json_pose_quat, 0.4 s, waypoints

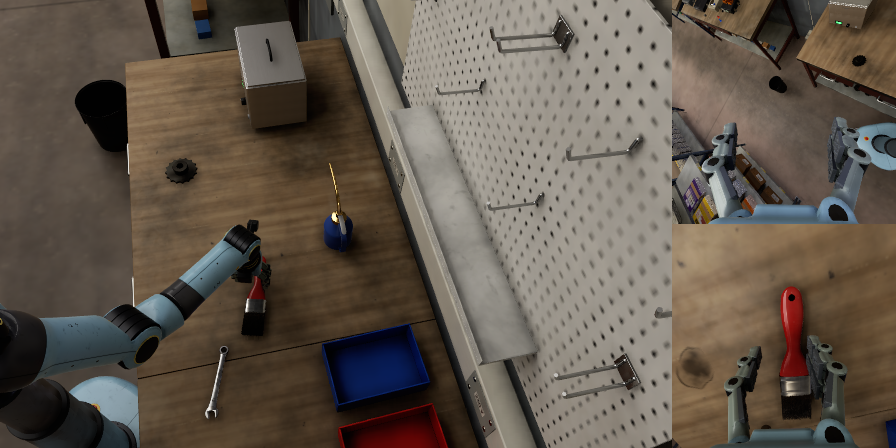R 525 -256 33, 11 7 -99, 48 -88 -1, 58. L 256 495 815, 60 23 -77, -20 -89 -42, 104. Camera 53 -756 1344, 47 26 -84, 53 -84 4
{"right": {"position": [0.525, -0.256, 0.033], "rotation": [0.019, -0.967, -0.248, -0.062], "gripper": 0.058}, "left": {"position": [0.256, 0.495, 0.815], "rotation": [0.175, -0.926, 0.161, -0.292], "gripper": 0.104}}

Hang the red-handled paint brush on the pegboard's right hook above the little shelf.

{"right": {"position": [0.529, -0.257, 0.006], "rotation": [0.018, -0.966, -0.249, -0.063]}, "left": {"position": [0.256, 0.496, 0.815]}}
